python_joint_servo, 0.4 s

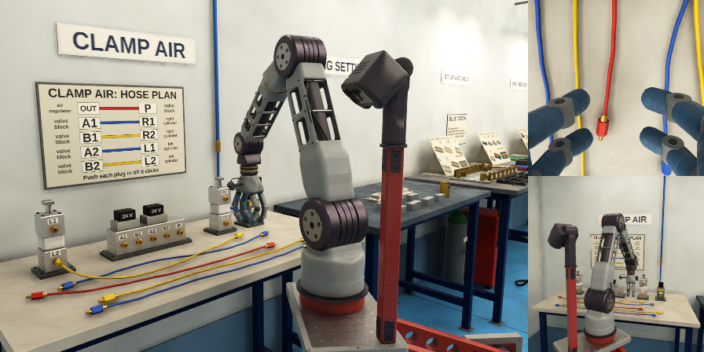R joints 65 15 120 -1 44 -17, 477 -404 116, -1 -2 -100, 68 -73 1, 40, tips 19 -28 147, 18 28 146, -18 28 146, -18 -28 146. Torso joints 386. Base. Camera 524 998 474, -7 -99 -15, -100 7 -1
arm.servo_j([1.129, 0.261, 2.098, -0.023, 0.769, -0.288])
arm.gripper.move(0.040)
arm.move_thumb(0.019, -0.028, 0.147)
arm.move_index(0.018, 0.028, 0.146)
arm.move_middle(-0.018, 0.028, 0.146)
arm.move_ring(-0.018, -0.028, 0.146)
torso.move(0.386)
base.move(0.000, 0.000, 0.000)

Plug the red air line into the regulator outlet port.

arm.servo_j([1.250, 0.324, 2.121, -0.042, 0.685, -0.243])
arm.move_thumb(0.019, -0.029, 0.147)
arm.move_index(0.018, 0.029, 0.147)
arm.move_middle(-0.018, 0.029, 0.146)
